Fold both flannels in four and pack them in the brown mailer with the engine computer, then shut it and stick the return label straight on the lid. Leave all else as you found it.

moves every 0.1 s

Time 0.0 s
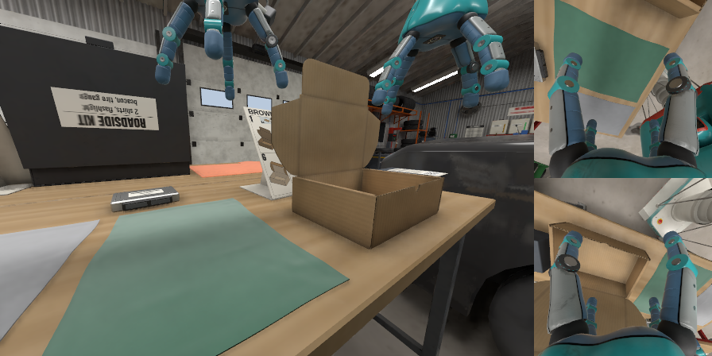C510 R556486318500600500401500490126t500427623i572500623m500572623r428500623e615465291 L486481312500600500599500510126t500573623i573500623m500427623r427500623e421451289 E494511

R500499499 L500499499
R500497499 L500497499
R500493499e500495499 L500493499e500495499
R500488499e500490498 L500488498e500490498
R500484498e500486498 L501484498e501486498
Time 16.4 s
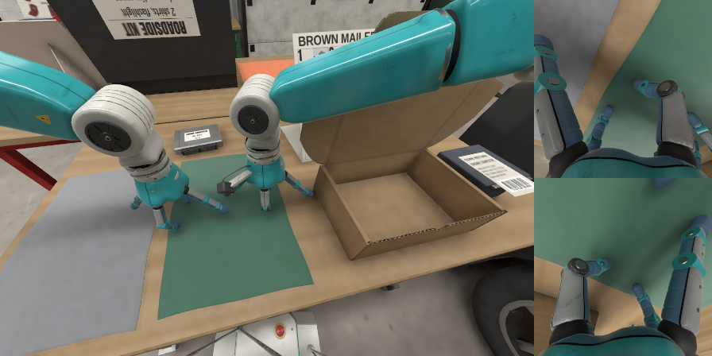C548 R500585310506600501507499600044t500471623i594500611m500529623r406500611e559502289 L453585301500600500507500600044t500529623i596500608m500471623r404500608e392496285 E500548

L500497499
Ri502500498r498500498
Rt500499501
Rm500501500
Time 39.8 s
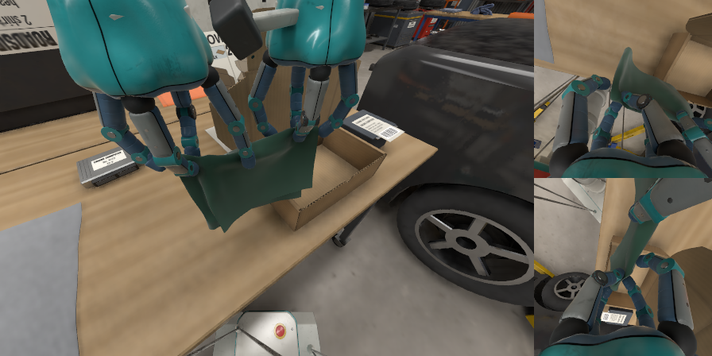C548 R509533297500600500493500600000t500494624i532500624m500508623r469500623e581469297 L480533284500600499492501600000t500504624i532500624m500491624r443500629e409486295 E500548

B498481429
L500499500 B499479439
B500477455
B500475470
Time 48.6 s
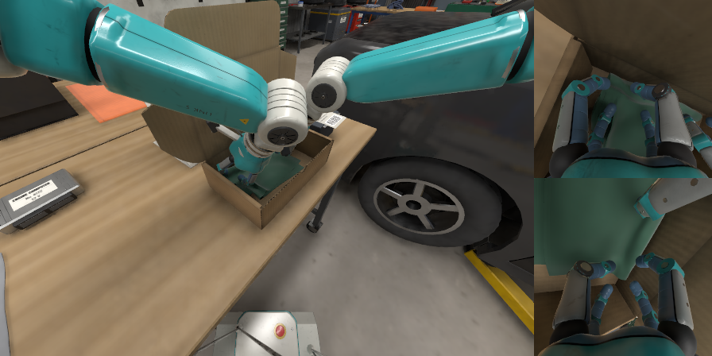C548 R506576349461584536464450579032t500477623i532500624m500523623r469500623e580502289 L483577326459584534464450579032t500523623i532500624m500477623r450500629e442500291 E500548

R513465485492500491500 L513464484492499492500
R512462484491500490500 L511460481491499490500r502500500
R512459482490500489500 L509457477490500489500r502500500
R512457479489501488500 L507456474489501488500
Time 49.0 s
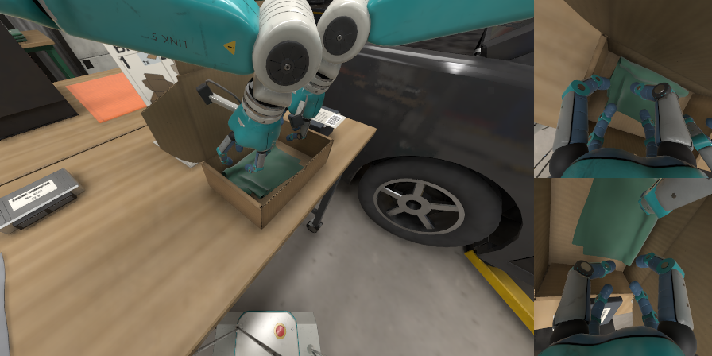C548 R512560342473593525458466584033t500477623i532500624m500523623r469500623e585488293 L488560317471593522458467585032t500523623i532500624m500477623r452500629e434493295 E500548

R511458475489503488500 L502459471489502488500
R510462472490507490500 L496464470490506490500r502500499
R509471468492511492500e504476503 L490471470492511493500
R508479464494515494500 L486478472494515495500
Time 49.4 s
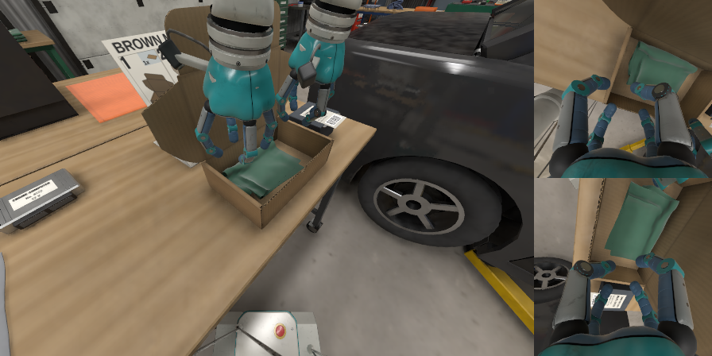C548 R517545330489599513464484592033t500477623i532500624m500523623r469500623e587477295 L487545305487599510463486592032t500523623i532500624m500477623r455500628e422488296 E500548

R506485462495517496500 L483484476495516496500r503500499
R504486461495517497500 L483486480495516496500
R505485460495517497500 L484486482495517497500r503500499
R505485459495517498500 L485485483495517498500r503500499
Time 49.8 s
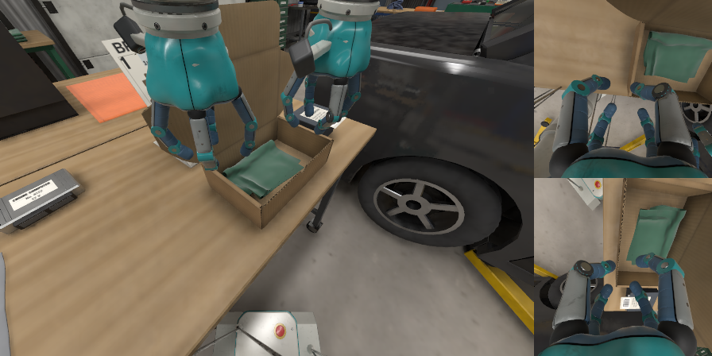C548 R519539313497600507488492599033t500477623i532500624m500523623r469500623e591473294 L480539296495600505487495599032t500523623i532500624m500477623r458500627e411486295 E500548

R505486457495517499500 L486485484495517498500r503500499
R504487460496516499500 L488486487495515498500r503500499
R502490469496513499500 L491488490496512499500r503500499
R501493479497509499500 L494492493498508500500r503500499
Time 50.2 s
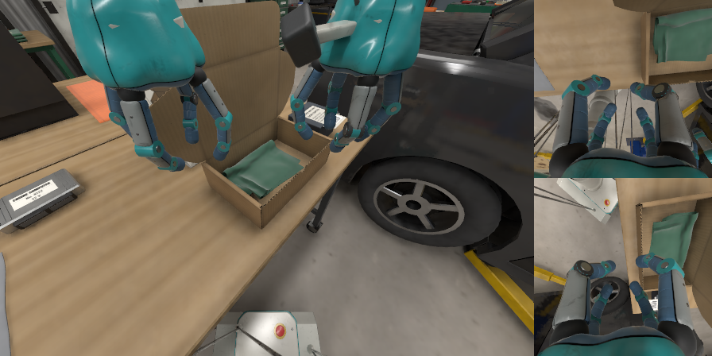C548 R521534297499600502510498599033t500477623i532500624m500523623r469500623e593472294 L475534290498600499509501600032t500523623i532500624m500477623r461500626e404483294 E500548

L497496496499504500500r503500499
R500498497 Lr503500499
Lr503500499
Lr503500499
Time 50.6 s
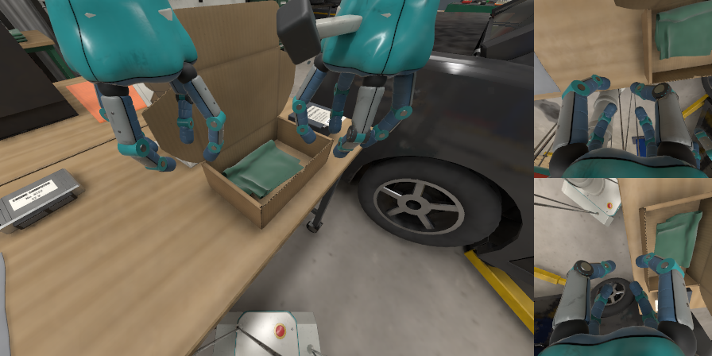C548 R521533294500600500514500599033t500477623i532500624m500523623r469500623e593472294 L474533289498600498513502599032t500523623i532500624m500477623r465500625e403482294 E500548

Lr503500499
Re501497500 Lr503500499
R500498498 Lr502500499
hold
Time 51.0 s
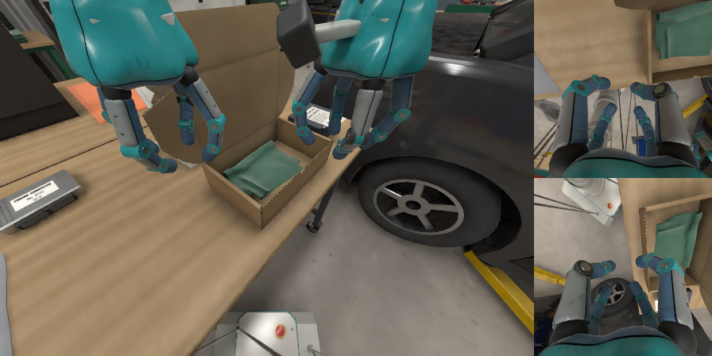C548 R521534294500600500514500599033t500477623i532500624m500523623r469500623e593472294 L474534289498600498512502599032t500523623i532500624m500477623r468500624e403483294 E500548

hold
hold
B500500501
B500500505
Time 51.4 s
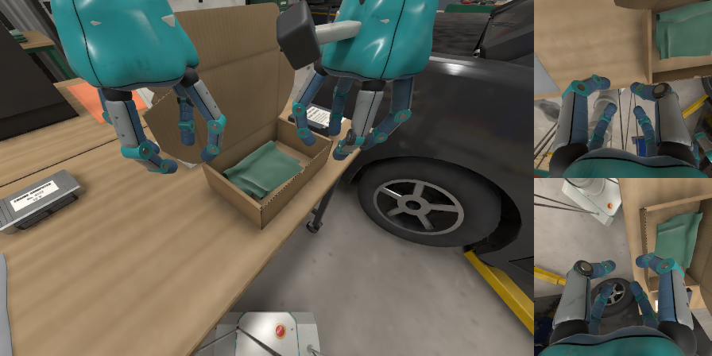C548 R521534294500600500514500599033t500477623i532500624m500523623r469500623e593472294 L474534289498600498512502599032t500523623i532500624m500477623r468500623e403483294 E500548

B499500512
L500498499 B499500522
R499498497 B499501529
B498502535
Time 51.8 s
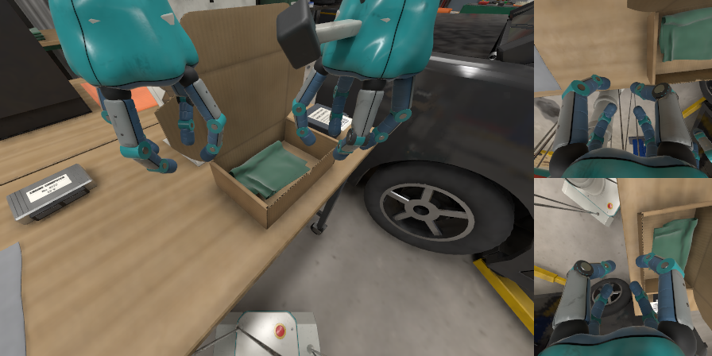C548 R521534294500600500514500599033t500477623i532500624m500523623r469500623e593472294 L474534289498600498512502599032t500523623i532500624m500477623r468500623e403483294 E500548

R499499500 B498503541
L499499499 B498504548
B497505553
B497507559
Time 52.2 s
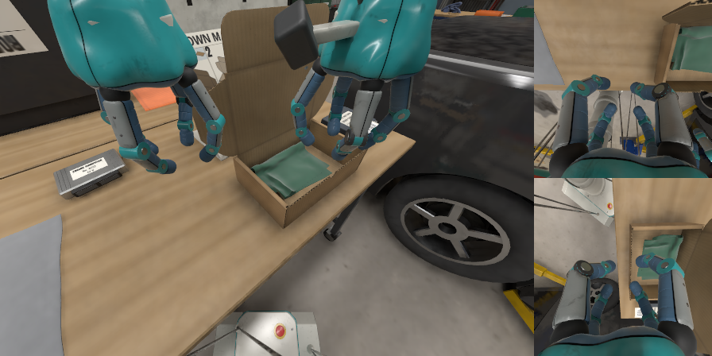C548 R520534294500600500514500599033t500477623i532500624m500523623r469500623e592472294 L474534289498600498512502599032t500523623i532500624m500477623r468500623e403483294 E500548

B497509565
B497511569
B496513572
B495515576
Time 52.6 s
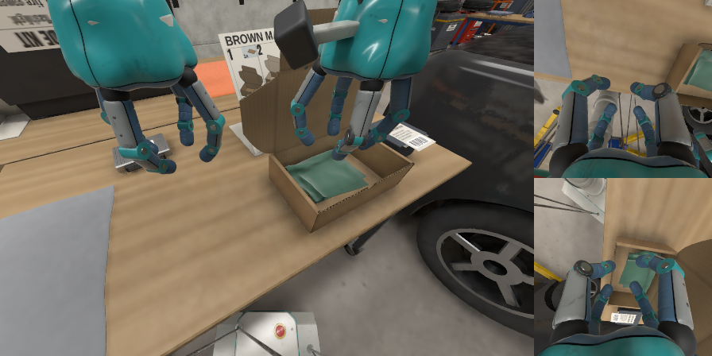C548 R520534294500600500514500599033t500477623i532500624m500523623r469500623e592472294 L474534289498600498512502599032t500523623i532500624m500477623r468500623e403483294 E500548

L500498499 B495518579
R499498500 B495520582
B494523582
R499499500 L499499500 B494526581
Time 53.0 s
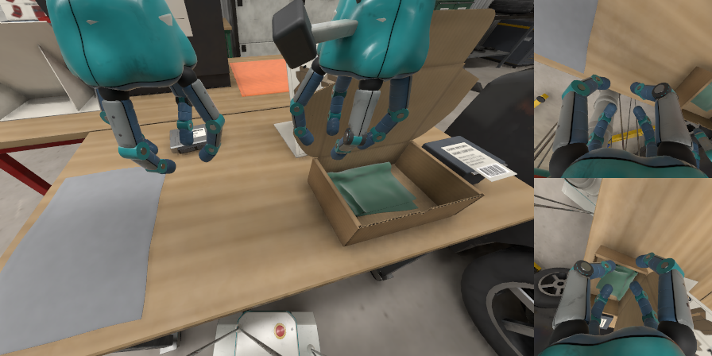C548 R520534294500600500514500599033t500477623i532500624m500523623r469500623e592472294 L474534289498600498512502599032t500523623i532500624m500477623r468500623e403483294 E500548

B494529584
B494532580
B494535576
B494538575
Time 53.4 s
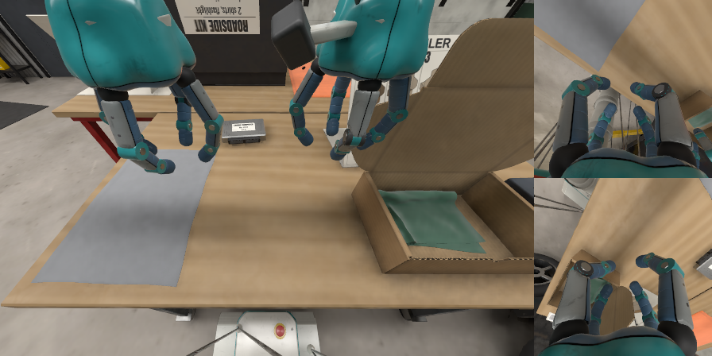C548 R520534294500600500514500599033t500477623i532500624m500523623r469500623e592472294 L474534289498600498512502599032t500523623i532500624m500477623r468500623e403483294 E500548

B493541573
B493544574
B495546582
B497548584
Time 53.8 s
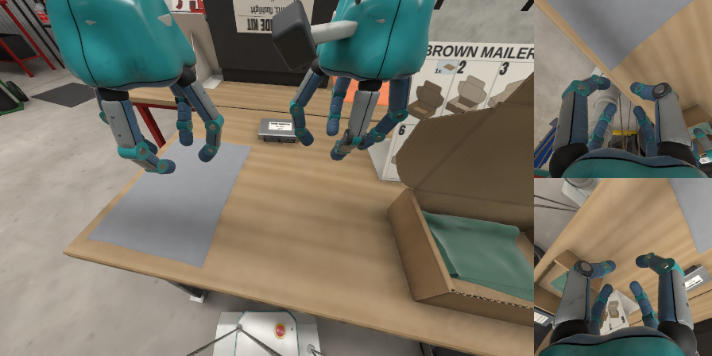C548 R520534294500600500514500599033t500477623i532500624m500523623r469500623e592472295 L474534289498600498512502599032t500523623i532500624m500477623r468500623e402483294 E500548

B499551575
B502553566
B504555559
B505557534
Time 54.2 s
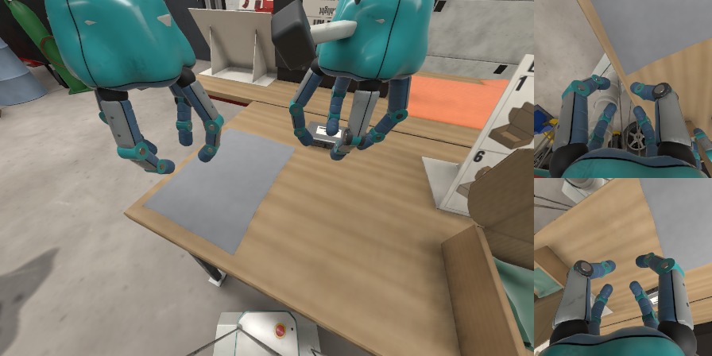C548 R520534294500600500514500599033t500477623i532500624m500523623r469500623e592472295 L474534289498600498512502599032t500523623i532500624m500477623r468500623e402483294 E500548

B505559519
B504560518
B503561513
B503563506
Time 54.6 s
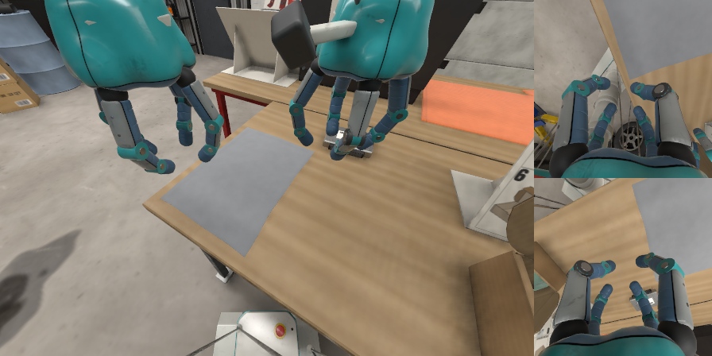C548 R520534294500600500514500599033t500477623i532500624m500523623r469500623e592472294 L474534289498600498512502599032t500523623i532500624m500477623r468500623e403483294 E500548

B502563511
hold
hold
R499507503500504500500t500497500i515500502m500503500r484500503 L498506509500504500500t500502499i515500502m500497500r485500503 B500500500
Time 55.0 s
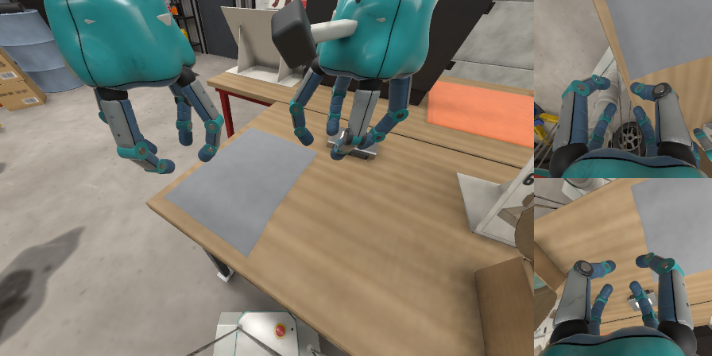C548 R520534294500600500514500599033t500477623i532500624m500523623r469500623e592472294 L474534289498600498512502599032t500523623i532500624m500477623r468500623e403483294 E500548

R498515508500508500500t500494500i559500490m500506500r441500490 L495515521500508500500t500506499i559500490m500494500r441500490
R495522513500511500500i557500488r442500489 L490523532500511500500t500506500i557500488m500494500r443500488
R497524516500514500500 L491524537501515499500r458500486
R497526519500515500500i515500491r480500488 L492526542500515499500i516500490
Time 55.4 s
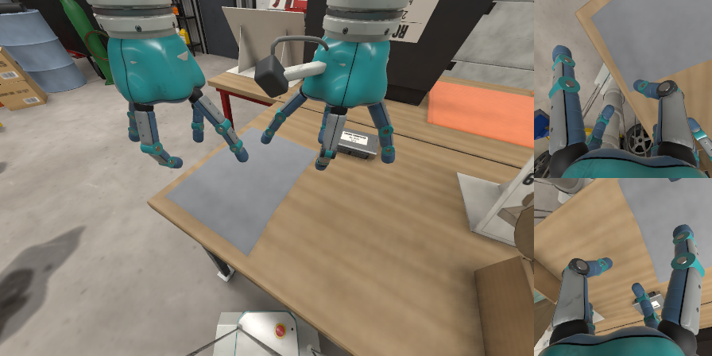C548 R519543300500600500530500596044t500471623i586500616m500529623r413500616e590478294 L471543302498600498529502596043t500529623i586500616m500472623r414500616e401485292 E500548

R495527519501515500500i509500494 L494526542501515499500i507500494r490500492
R492527517501514500500i506500496r495500495 L494524540501515499500
R492526516500514500500i505500496 L494523539501515499500r497500497
R493526516500515501500r498500498 L494526541501515499500i503500497r497500497
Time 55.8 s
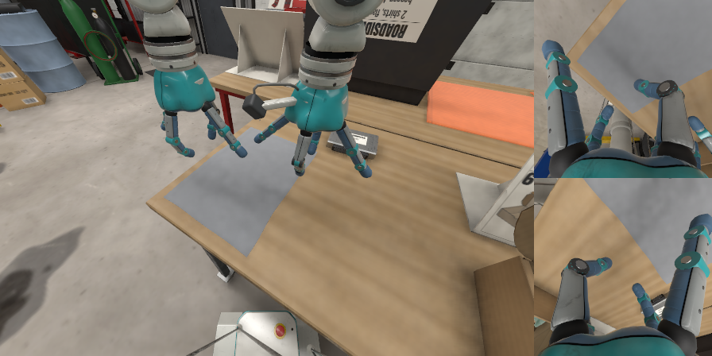C548 R516555308501600500550500587045t500471623i595500610m500529623r406500611e585486294 L468554320499600499549502587045t500529623i590500614m500471623r408500612e403488293 E500548

R493526516501515501500r497500497 L494528542501515500500
R492526516501514500500 L496528542501515500500r494500495
R491526517500514500500 L500526541501515499500
R493527516500513500500e482514497 L501527536501513499500r497500497
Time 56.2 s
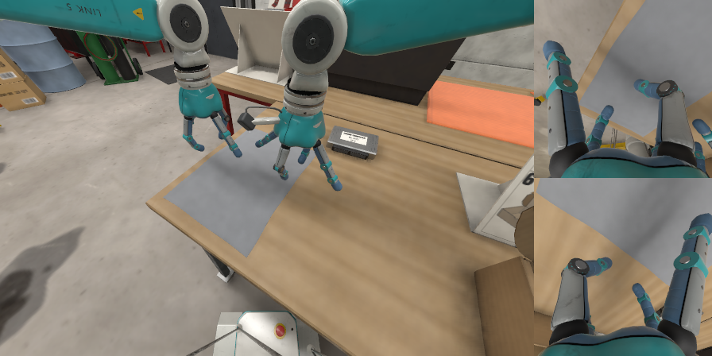C548 R513568316500600500568500574045t500471623i595500610m500529623r407500611e578494293 L467567339499600499567501574045t500529623i589500614m500471623r405500610e415493294 E500548

R494528512501510500500 L500529530501511500500r498500498
R496528507501506500500 L501530518501507500500
R497527502 L503529507r497500497
R499525500 L502526500501501500500
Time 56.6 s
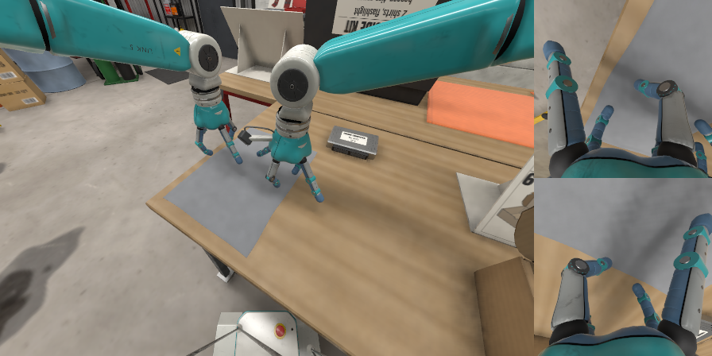C548 R511580319500600500575500566045t500471623i595500610m500529623r407500611e572500290 L467581348500600499575501566045t500529623i589500614m500471623r406500610e430499293 E500548

R500521499 L500521498
R501512499 L499511498
hold
L500501499
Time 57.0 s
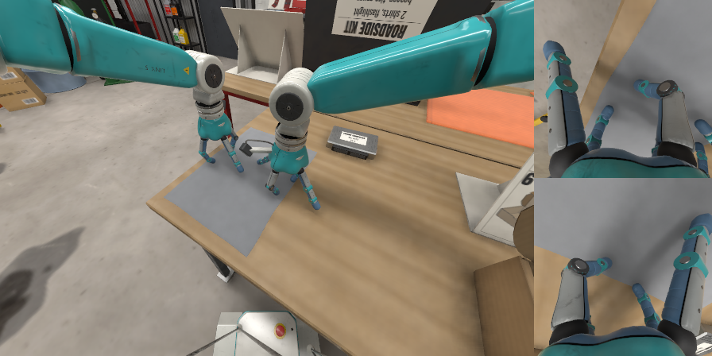C548 R511586320500600500575500566044t500471623i595500610m500529623r407500611e570504289 L467586348500600500575500566044t500529623i589500614m500471623r406500610e434502291 E500548

hold
hold
Rt500503500m500497500r497500497 Lt500497500i507500494m500503500r498500498
Rt500504500m500496500 Lt500496500m500504500
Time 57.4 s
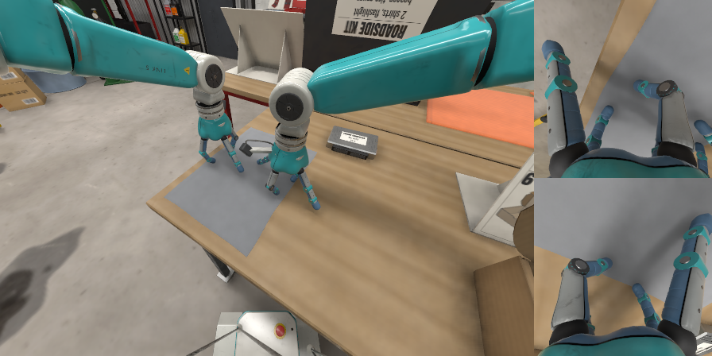C548 R511586320500600500575500566043t500472623i595500610m500528623r407500611e570504289 L467586348500600500575500566042t500527623i591500613m500472623r406500610e434502291 E500548

Lt500496500
Rt500504500m500496500 L500500498t500496500m500504500
Rt500504501m500496501 Lt500496501m500504501
L499500498t500496501
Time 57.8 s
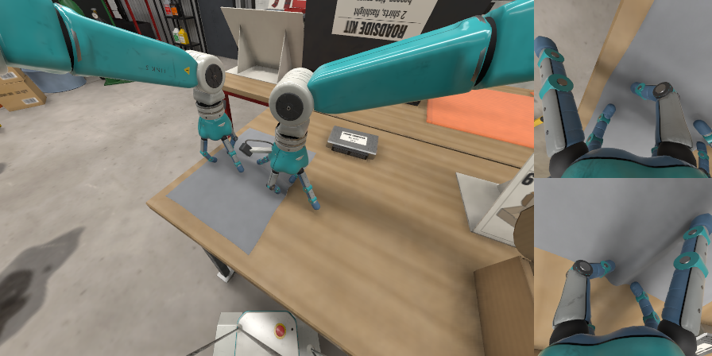C548 R511586320500600500575500566033t500477623i595500610m500524623r407500611e570504289 L468586348500600500575500566033t500523623i594500610m500476623r406500611e434502291 E500548

R501500500t500504500m500496500 Lt500496500m500504500
Rt500505500m500495500 Lt500495500m500505500
Rt500505500m500495500 Lt500495500m500505500
Rt500505500 Lt500495500m500504500
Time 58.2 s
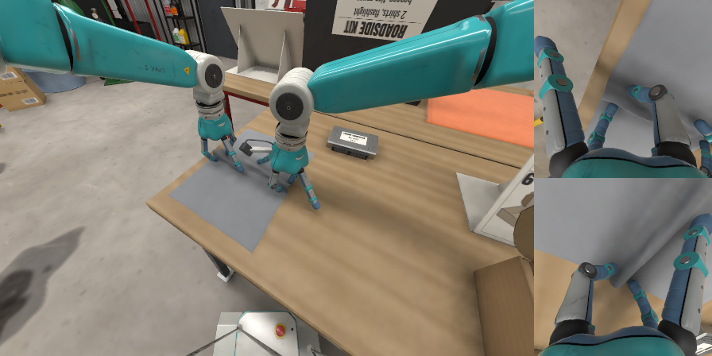C548 R511586320500600500575500566023t500483623i595500610m500519623r407500611e570504289 L467586348500600500575500566023t500517623i595500610m500481623r406500611e434502291 E500548

Rt500505500m500496500 Lt500495500m500504500
R501500499t500505500m500496500 Lt500495500m500504500
Rt500504500m500496500 Lt500496500m500504500
Rt500504500m500496500 Lt500496500m500504500
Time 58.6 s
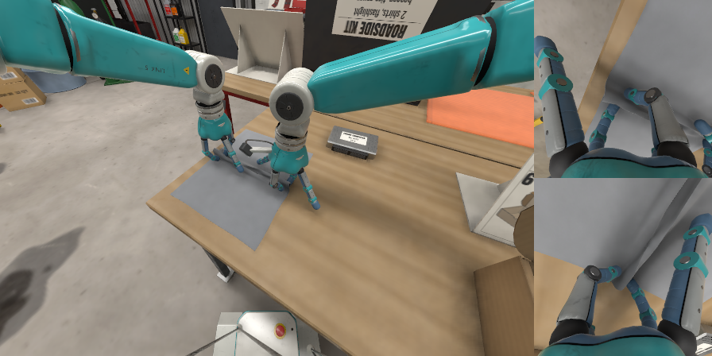C548 R511586320500600500575500566013t500488623i595500610m500515622r407500611e570504289 L467586348500600500575500566012t500511623i595500610m500485623r406500611e434502291 E500548

Rt500504501m500496501 Lt500496500m500504500
Rt500504501 Lt500496501m500504501
R501497499t500504501m500496501 L500497499t500496501m500504501
R500490499500501500500t500505500m500495500 L499490499t500496501m500504501
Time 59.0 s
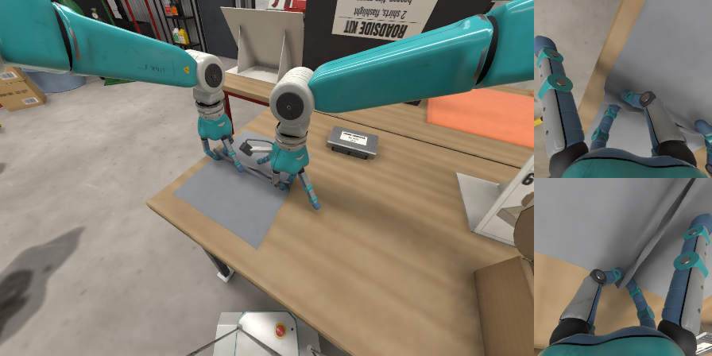C548 R511586319500600500575500566004t500493624i595500610m500511624r407500611e570504289 L467586348500600500575500566003t500506623i595500610m500489624r406500611e434502291 E500548

R499483499t500506500m500495500 L499483500t500495500m500505500
R499480499t500506499m500494499 L500480500t500494500m500506500
R500483498t500506499m500493499 L501483499t500494499m500507500
R500491499m500491501 Lm500509501
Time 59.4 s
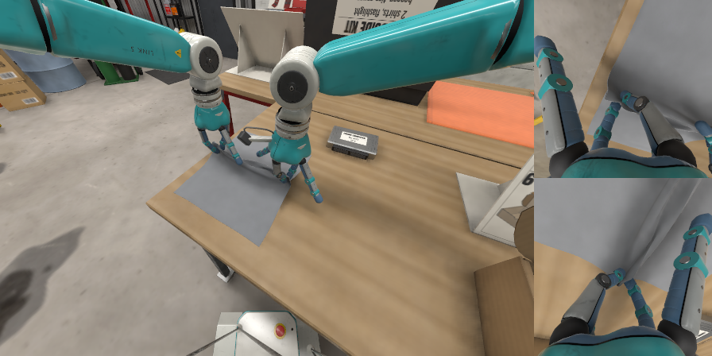C548 R511579319500600500575500566001t500495625i595500610m500510626r407500611e572500290 L467579348499600500575500566000t500504625i595500610m500491626r406500610e429499293 E500548

R500497499499500500500t500509495i501500499m500489494r497500498 Lt500494497m500511498
Rt500516491i498500501m500480487r499500500 L500499499t500488494i500500499m500517490r499500499
Rt500520488i496500504m500473480r503500502 Lt500484490i497500502m500524482r502500502
Ri494500505r506500505 L500498499t500481488i495500504m500528479r505500504
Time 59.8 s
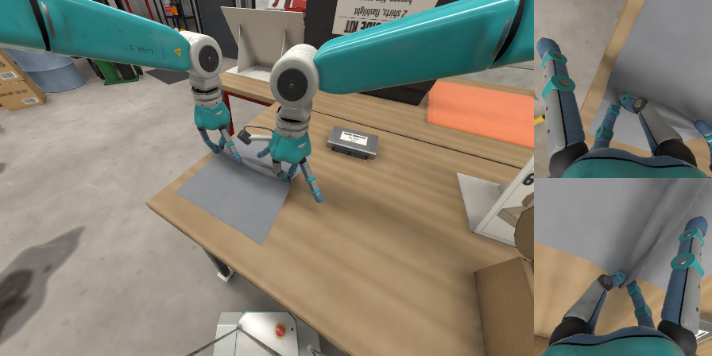C548 R511579319500600500575500566000t500498624i591500613m500511627r409500613e572500290 L467579348500600500575500566000t500501624i591500613m500490627r407500612e429499293 E500548

Ri495500504r506500505 Li495500504m500529480r506500505
Ri495500503r504500503 Li496500503r506500504
Ri496500503r503500502 Lm500529481r505500503
R500497499 L500497499i498500501r504500503
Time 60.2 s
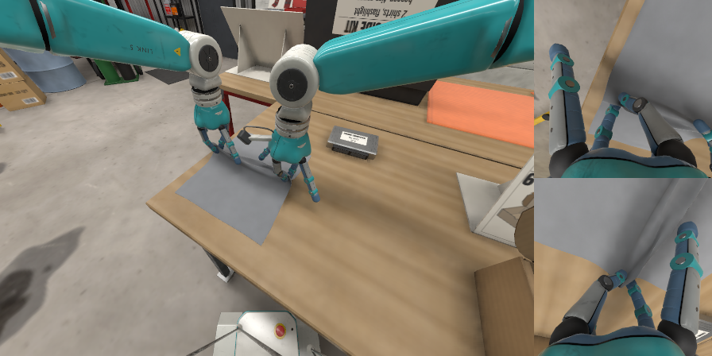C548 R511579319500600499575500566000t500499624i586500617m500511627r414500617e572500290 L467579348500600500575500566000t500501624i585500617m500490627r414500617e429498293 E500548

R501486499i496500502 L501487498r506500503
R502473499i498500501r502500501 L502474497
R502462498 L503462497500499500500r503500502
R503456497i497500502r503500502e512476508 L503456497i503500498r504500502
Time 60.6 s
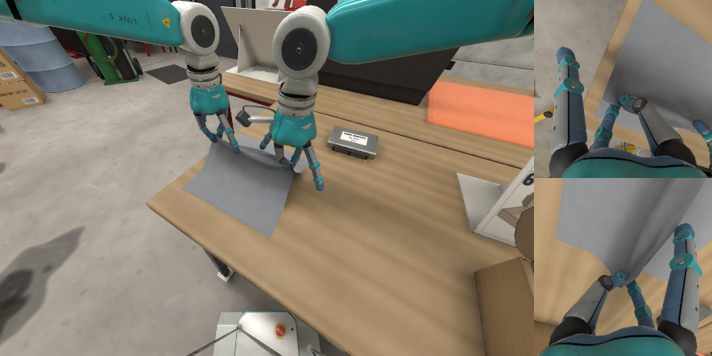C548 R511567319500600500575500566000t500499624i583500618m500511627r416500618e576496292 L469567347500600500575500567000t500501624i581500620m500490627r419500619e424493295 E500548

R504453497r503500502e512473508 L503454497r504500502
R505452497500499500500e513474506 L503453496r502500501
R505452497i499500500r501500500e511475505 L504453495r502500501
R504454496i501500499e508476504 L503455495500499500500
